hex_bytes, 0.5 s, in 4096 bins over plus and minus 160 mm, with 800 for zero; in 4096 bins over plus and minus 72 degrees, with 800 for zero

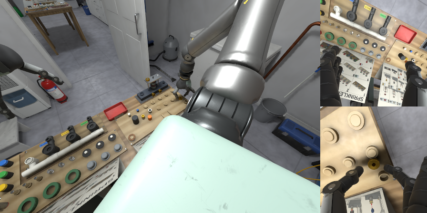R 145 583 552, 0 100 0, 95 0 30, 41, tips 0 -30 145, 23 99 132, 0 28 147, -23 103 129. L -388 259 250, 0 100 0, 54 0 84, 126, tips 0 76 145, 23 -74 147, 0 -74 147, -23 -74 147. Camera 622, 0 79 62, 100 0 0

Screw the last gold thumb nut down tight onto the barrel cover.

80E8048E0800800800AE2800800800800800800800800800800800800800800800800800800000800800800800800800800800800800800800
